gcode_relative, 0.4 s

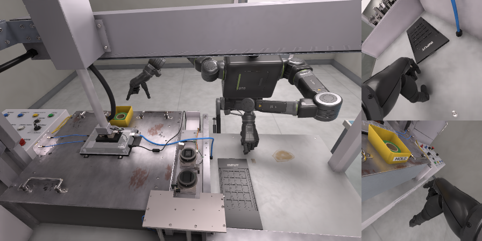R 224 -619 951, 7 -15 -99, 41 -90 17, 72, tips 15 -12 123, 15 105 124, 6 44 74, -10 40 66, -21 39 59. L 411 -59 759, 0 0 -100, -100 -2 0, 22, tips 16 -21 106, 17 -73 108, 6 -43 74, -10 -41 66, -21 -39 60. Camera 1096 -268 1488, -78 -11 -62, -9 99 -6

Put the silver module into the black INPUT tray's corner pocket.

T2 G91 G1 X24.1 Y12.1 Z5.9 A-0.4 B0.0 C2.2 S22.5
